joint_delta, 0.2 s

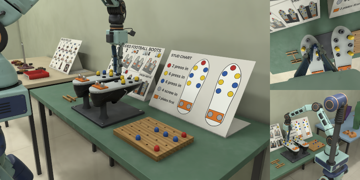R joints 4 41 28 86 -21 58 28, 566 150 172, -1 1 -100, 5 -100 -1, 16. Torso joints 379. Base. Camera -37 -772 404, 58 76 -30, 79 -61 0

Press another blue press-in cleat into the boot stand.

R499504497504498491501484 B500500500
